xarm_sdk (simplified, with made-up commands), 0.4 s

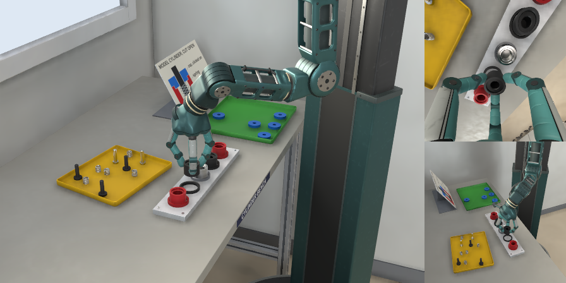R 325 -115 899, -1 0 -100, -47 88 0, 34, tips 0 -26 152, 22 13 152, -22 13 152. Base. Camera 1043 892 1576, -55 -71 -45, -79 61 1
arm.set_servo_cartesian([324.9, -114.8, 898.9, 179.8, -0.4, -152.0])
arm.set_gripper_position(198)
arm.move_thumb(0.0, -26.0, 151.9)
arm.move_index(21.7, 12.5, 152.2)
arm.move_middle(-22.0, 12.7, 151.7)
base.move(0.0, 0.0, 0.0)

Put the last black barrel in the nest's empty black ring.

arm.set_servo_cartesian([336.9, -109.1, 887.4, 180.2, -0.1, -150.5])
arm.set_gripper_position(111)
arm.move_thumb(0.0, -16.9, 148.3)
arm.move_index(10.1, 4.5, 146.6)
arm.move_middle(-10.9, 5.7, 146.7)
base.move(0.1, 0.0, 0.0)
